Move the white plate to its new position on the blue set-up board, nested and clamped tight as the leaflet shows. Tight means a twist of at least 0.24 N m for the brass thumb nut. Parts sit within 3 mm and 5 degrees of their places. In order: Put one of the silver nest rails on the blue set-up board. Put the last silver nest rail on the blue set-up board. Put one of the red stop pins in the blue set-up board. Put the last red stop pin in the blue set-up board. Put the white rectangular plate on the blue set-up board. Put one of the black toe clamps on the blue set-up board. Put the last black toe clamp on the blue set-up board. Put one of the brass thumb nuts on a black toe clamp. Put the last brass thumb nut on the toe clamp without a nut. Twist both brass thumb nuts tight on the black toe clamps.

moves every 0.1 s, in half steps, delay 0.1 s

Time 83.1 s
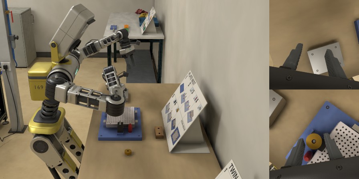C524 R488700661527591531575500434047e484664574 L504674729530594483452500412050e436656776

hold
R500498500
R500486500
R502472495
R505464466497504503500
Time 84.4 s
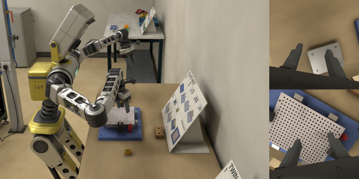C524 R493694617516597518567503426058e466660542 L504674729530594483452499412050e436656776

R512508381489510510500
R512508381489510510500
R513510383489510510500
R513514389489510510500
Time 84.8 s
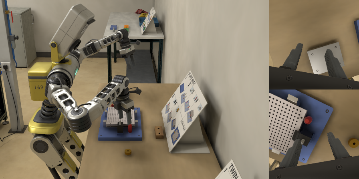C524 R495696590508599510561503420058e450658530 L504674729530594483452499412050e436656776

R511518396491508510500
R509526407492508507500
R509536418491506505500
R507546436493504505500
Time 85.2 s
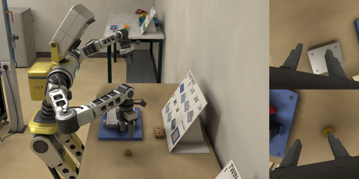C524 R498701568502600504555502417058e440657525 L504674729530594483452500412050e436656776

R505552456495504504500
R502546476
R501536491
R499520498
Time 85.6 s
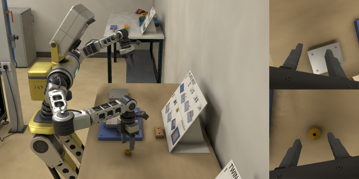C524 R498711560500600501554501416058e436659523 L504674729530594483452500412050e436656776

hold
hold
hold
R503514501498500501500e504496501
R503530501
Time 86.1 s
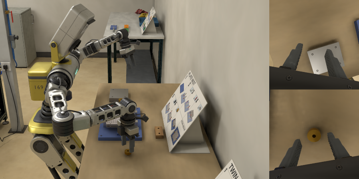C524 R498713560500600500554500416058e436659523 L504674729530594483452500412050e436656776

R503532501
R500524500
R500512500
R500504500
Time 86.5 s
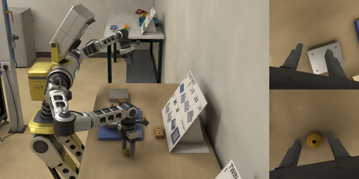C524 R499719560500600500554500416058e437660524 L504674729530594483452500412050e436656776

hold
R500500500500500500460
R500500500500500500460
R500500500500500500460
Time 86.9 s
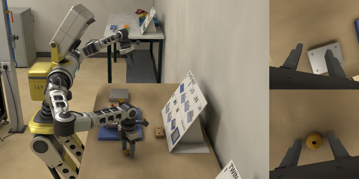C524 R499719560500600500554500416052e437660524 L504674729530594483452500412050e436656776

R500500500500500500490
R500500500500500500490
R500500500500500500490
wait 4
R501482502 L496504484499490503497
R499460504 L492508467498480505500
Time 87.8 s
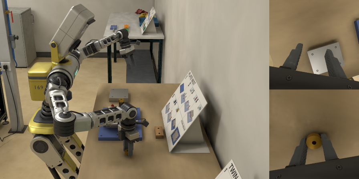C524 R499719560499600500554500416031e437660524 L504674729530594484454499411049e436656776

R496438518500494500500 L488512443496470512500
R490422538500484500500 L483518423493458517500
R483422566500474500500 L482522409493448517500
R477434589500464500500 L479522399494444519500e576498458
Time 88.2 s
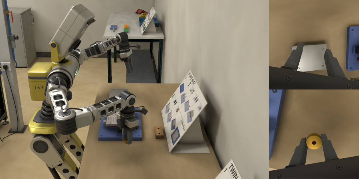C524 R497704566500600500560499420031e438658524 L501677715524596487479493402047e445657772

R475452601499460503500 L477522396494442519500e573476455
R473466603501458502500 L475522396494440519500e572460446
R473476597501460502500 L476524398496440518500
R477484583500466500500 L478524397498440518500
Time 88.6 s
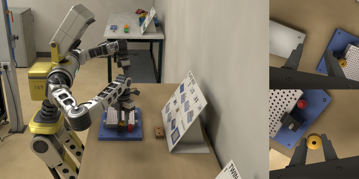C524 R492694588500600499582500443031e451657530 L496682692515599493524489404047e461653761

R485500559502478499500 L479524399500442517500e563460420
R493510532502488499500 L478524404501444515500
R497510514501494502500 L480524416502448512500
R499504504 L484526427502456510500
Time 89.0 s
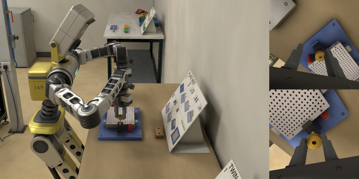C524 R489694599500600499590500456031e459658536 L491688670505600498564496423047e476647743

R500500500500500500500 L490524448502470506500
L494522470501484504500
L496514489500492500500
hold
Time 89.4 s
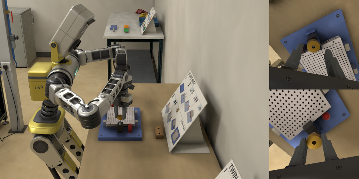C524 R489695599500600499590500456031e460658536 L489693660500600501578500437047e482648731

L500500500
hold
hold
R500504500
R497510499
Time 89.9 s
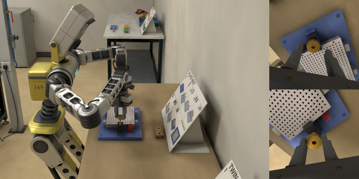C524 R489695599500600499590500456031e460658536 L489693660501600500578499438047e482649731

R497512499
R499510498502500499500
R502510499
R500510500
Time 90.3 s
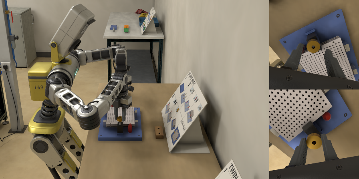C524 R488697599500600500590500456031e459659536 L489693660501600500578499438047e482649731

R500510500
R500510500
R500510500
R500510500
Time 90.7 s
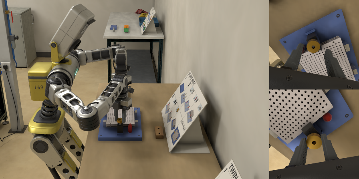C524 R488700599500600500590500456031e458660535 L489693660501600500578499438047e482649731

R500508500
hold
hold
L497512499499500503500
L496522499
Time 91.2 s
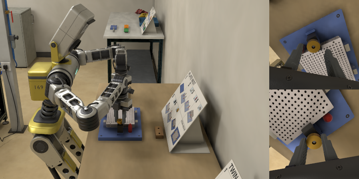C524 R489700599500600500590500456031e458660535 L488693660501600500578499438047e482649731

L498526501
L500522500
L500520500
L500518500
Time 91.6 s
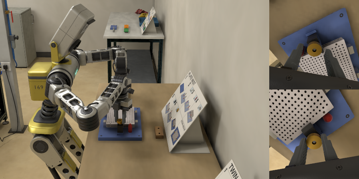C524 R489700599500600500590500456031e458660535 L488698660500600500578500437047e482652732

L500512500
hold
hold
L502500499501500502460
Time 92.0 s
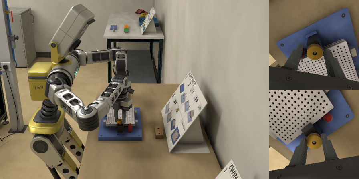C524 R489700599500600500590500456031e458660535 L488701660500600500578500438047e482653732

L502500499501500502460
L500500500500500500460
hold
hold
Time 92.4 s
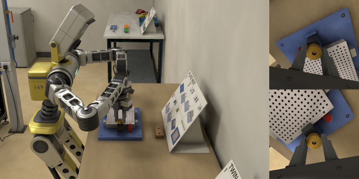C524 R489700599500600500590500456031e458660535 L488701660500600500578500438031e482653732

hold
R500500500
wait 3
R500500500500500500514 L500500500500500500514
R500502500500500500510 L500500500500500500511
R499504498
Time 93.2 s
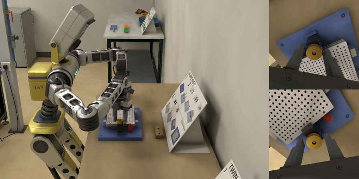C524 R488700599500600500590500456042e458660535 L488701660499600500578500438043e482653732

hold
R500502500500490500500 L500500500500490500500
R500500500500464500500 L500500500500464500500
R500500500500436500500 L500500500500452500500
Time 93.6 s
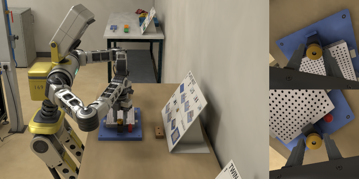C524 R488701599500600500593500462041e458660535 L488701660499600500582500443042e482653732

R500500500500414500500 L500498500500470500500
R500500500500400500500
R500500500500394500500 L500500500
R500500500500394500500
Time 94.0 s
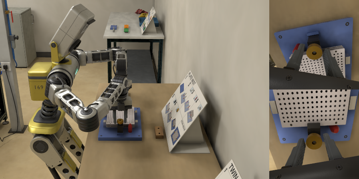C524 R488701599500600500596500529041e458661535 L488700660499600500591500460042e482653732

R500500500500394500500
R500500500500394500500e499494498
R500500500500394500500
R500500500500394500500
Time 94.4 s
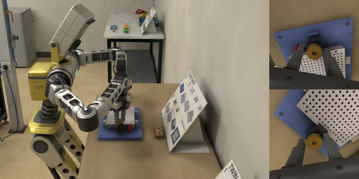C524 R488701599500600500545500589041e458661535 L488700660499600500591500459042e482653732

R500500500500394500500
R500500500500394500500
R500500500500394500500
R500500500500406500500
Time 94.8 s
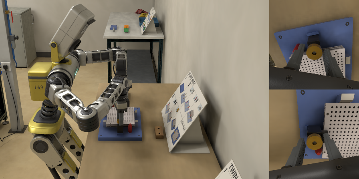C524 R488701599500600500466500594041e458661535 L488700660499600500591500459042e482653732

R500500500500438500500
R500500500500468500500
R500500500500488500500
hold
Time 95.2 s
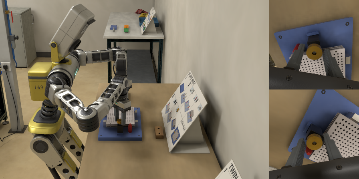C524 R488701599500600500431500573041e458661535 L488700660499600500591500459042e482653732

hold
R500500500500500500460 L500500500500500500460
hold
hold
hold
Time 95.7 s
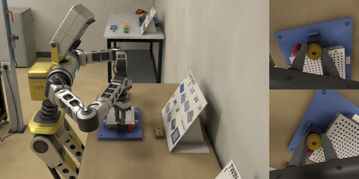C524 R488701599500600500431499573031e458661535 L488700660500600500591500459031e482653732

R502500499498510501500 L500500500500510500500
R502500499498536501500 L500500500500536500500
R502500499499564498500 L500500500500564500500
R502500499499586498500e500494500 L500500500500584500500
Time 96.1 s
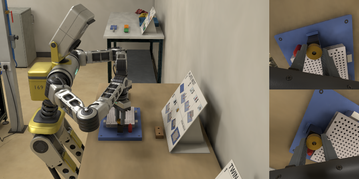C524 R488701599499600500440500580031e458661536 L488700660500600500586500448031e482653732

R502500499500598500500 L500500500500596500500
R502500499499602498500 L500500500498602501500
R502500499499602498500 L500500500498602501500
R502500499500602500500 L500500500500600500500
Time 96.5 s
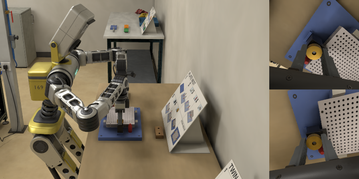C524 R488701599500600500506500600031e458661535 L488700660499600500532500405031e482654732

R502500499500602500500 L500500500498602501500
R501500497498602501500 L500500500498602501500
R501500497498602501500e499496498 L500500500497602499500
R501500497498602501500 L500500500497602499500
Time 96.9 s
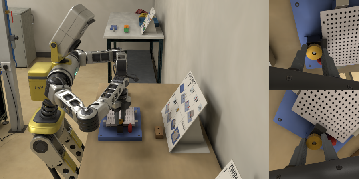C524 R488701599500600500574500567031e458661535 L488701660499600500456500410031e482654731

R501500497498604501500 L500500500498602501500
R501500497498604501500 L500500500500602500500
R501500497498602501500 L500500500498600501500
R501500497498602501500 L500500500498600501500
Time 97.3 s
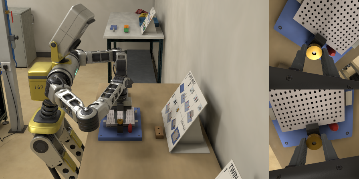C524 R488701599500600500600500495031e458661535 L488701660500600500406500467031e482655731

R501500497498602501500e499496496 L500500500500602500500
R499500498498602501500 L500500500500602500500
R499500498498602501500 L500500500500602500500
R499500498500602500500 L498500501500602500500
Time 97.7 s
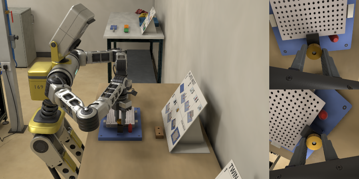C524 R489701599500600500568500427031e458661535 L488701660500600500409500542031e482655732

R499500498500602500500 L498500501500602500500
R499500498498602501500 L498500501500602500500
R499500498500602500500e500494500 L498500501500602500500
R499500498500602500500 L498500501498602501500
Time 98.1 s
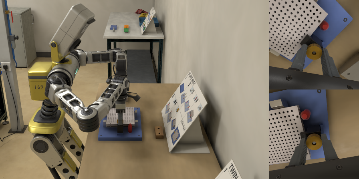C524 R489701599500600500497500400031e458661536 L488701660500600500465500594031e482655731

R499500498498602501500 L498500501498602501500
R499500498500602500500 L498500501500602500500
R500500500500602500500 L498500501500602500500
R500500500498602501500 L498500501498602501500
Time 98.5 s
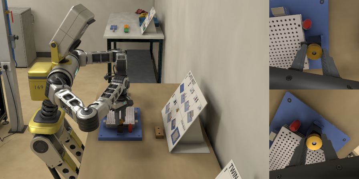C524 R489701599500600500428500431031e458661535 L488701660500600500541500591031e482656731

R500500500500590500500 L498500501498590501500
R500500500500560500500 L498500501500560500500
R500500500500532500500 L498500501500532500500
hold
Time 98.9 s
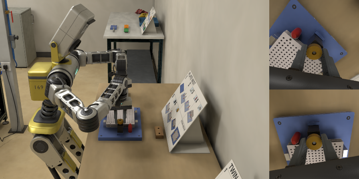C524 R489701599500600500401500487031e458661535 L488701660500600500587500549031e482656731

hold
R500500500500500500515 L498500501501500502514
R500500500500500500510 L498500501501500502510
hold
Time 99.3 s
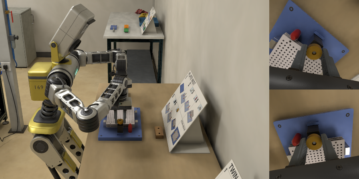C524 R489701599500600500400500493043e458661535 L488701660499600500590501544037e482656731

hold
R500500500500498500500 L502500499500498500500
R500500500500478500500 L502500499500476500500
R500500500500450500500e499492498 L500500500500450500500
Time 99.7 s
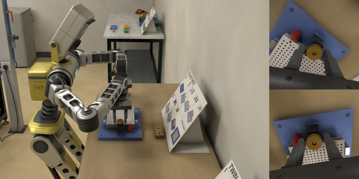C524 R489701599500600500400500492041e458661535 L488701660499600500589501545041e482656731

R500500500500426500500 L500500500500426500500
R500500500500408500500 L500500500500408500500e500490500
R500500500500400500500 L500500500500400500500
R500500500500398500500 L500500500500398500500
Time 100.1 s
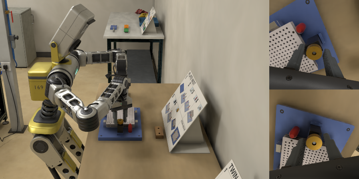C524 R489701599500600500418500443041e458661535 L488701660499600500554501584041e482655732

R500500500500398500500 L500500500502398499500
R500500500500400500500 L500500500502400499500
R500500500500400500500 L500500500500400500500
R500500500500398500500e500494500 L500500500500398500500
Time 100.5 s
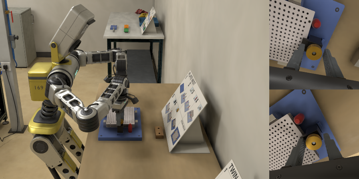C524 R489701599500600500481500402041e458661535 L488701660500600500480500598041e482655731

R500500500500398500500 L500500500500398500500
R500500500500398500500 L500500500500398500500
R500500500500398500500 L500500500500398500500
R500500500500400500500 L500500500500400500500
